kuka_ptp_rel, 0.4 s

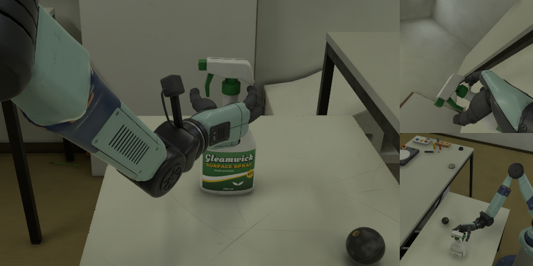R joints 80 57 53 122 129 47 -103, 547 -140 929, 71 71 0, 71 -71 -3, 83, tips 15 -2 124, 24 96 126, 6 96 125, -10 40 66, -22 39 60. Camera -34 -636 1268, 64 60 -48, 69 -72 1

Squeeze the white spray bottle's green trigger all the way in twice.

PTP_REL {A1 -0.33, A2 0.02, A3 -0.03, A4 -0.06, A5 0.37, A6 0.07, A7 -0.24}
GRIP(83.2)
